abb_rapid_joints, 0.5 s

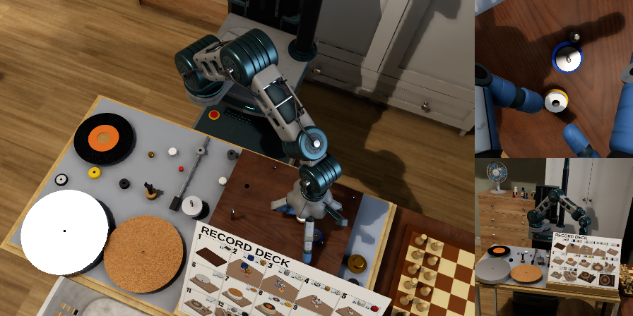R joints 9 -72 34 91 0 55 129, 421 356 839, 0 -1 -100, 41 -91 1, 38, tips 0 -29 128, 124 0 138, 0 28 128, -124 0 138. Torso joints 530. Base. Camera 907 370 2053, -41 -18 -89, -42 91 1
MoveAbsJ [9.1,-72.1,34.3,91.2,0.4,54.8,128.7], vmax, fine, tool0;
g_MoveTo 37.9;
Set_thumb [0.0,-28.6,127.7];
Set_index [124.0,0.0,138.1];
Set_middle [0.0,28.4,127.8];
Set_ring [-123.7,0.0,138.3];
Set_torso [529.8];
Set_base [0.0,0.0,0.0];

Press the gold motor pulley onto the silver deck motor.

MoveAbsJ [8.9,-71.8,34.1,90.9,0.4,55.4,128.7], vmax, fine, tool0;
g_MoveTo 68.3;
Set_thumb [0.0,-52.7,151.4];
Set_index [110.5,0.0,148.7];
Set_middle [0.0,55.4,152.0];
Set_ring [-110.2,0.0,148.8];
